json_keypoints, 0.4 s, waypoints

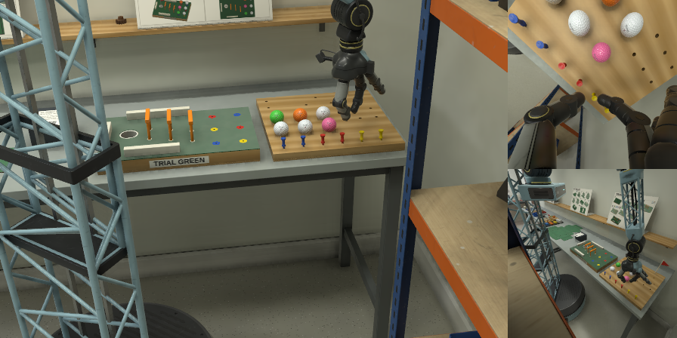R 624 -383 95, 7 0 -100, 99 -8 7, 21, tips 0 -25 175, 30 124 158, 0 19 177, -30 123 159. Base. Camera -860 -1033 832, 73 48 -50, 53 -85 -3
{"arm": {"points": [615.3, -382.0, 215.1, 603.2, -380.9, 94.0, 644.0, -384.3, 96.8], "thumb": [0.0, -25.1, 175.2], "index": [30.3, 123.5, 157.9], "middle": [0.0, 19.1, 176.7], "ring": [-30.3, 122.8, 158.8]}, "base": [0.0, 0.0, 0.000]}

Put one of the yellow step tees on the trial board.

{"arm": {"points": [650.1, -447.3, 196.4, 639.0, -444.7, 75.0, 681.9, -453.1, 78.8], "thumb": [0.0, -25.2, 175.5], "index": [30.3, 124.9, 157.0], "middle": [0.0, 22.1, 177.5], "ring": [-30.3, 125.4, 156.8]}, "base": [-0.1, 0.0, 0.000]}
